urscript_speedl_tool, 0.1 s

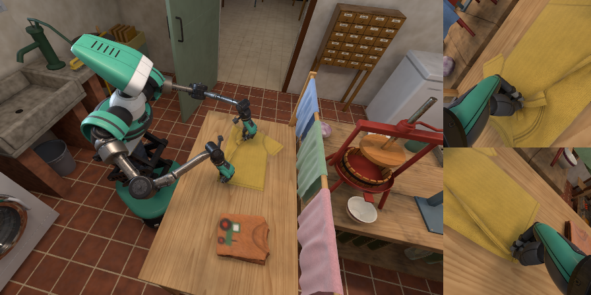R 48 904 573, -25 97 6, 94 26 -22, 0, tips 13 41 124, 22 49 125, 2 51 125, -12 47 122, -28 49 109. L 184 903 845, -22 97 13, -83 -26 49, 0, tips 16 -42 125, 24 -53 127, 3 -51 125, -12 -47 122, -28 -49 110. Base. Camera 1732, 4 76 64, 100 -5 0

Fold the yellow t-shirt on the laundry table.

speedl(in_tool([0.005, 0.016, -0.001, 0.00, 0.00, 0.00]), a=5) # right
rq_move(255) # right
set_thumb([-0.004, -0.007, 0.011]) # right
set_index([0.000, 0.000, 0.000]) # right
set_middle([0.000, 0.000, 0.000]) # right
set_ring([0.000, 0.011, 0.000]) # right
set_little([0.000, 0.000, 0.000]) # right
speedl(in_tool([-0.001, -0.014, -0.003, 0.00, 0.00, 0.00]), a=5) # left
rq_move(255) # left
set_thumb([-0.006, 0.013, 0.003]) # left
set_index([0.000, 0.000, 0.000]) # left
set_middle([0.000, -0.010, -0.004]) # left
set_ring([0.000, 0.000, 0.000]) # left
set_little([0.000, 0.000, 0.000]) # left
set_base([0.000, 0.000, 0.00])
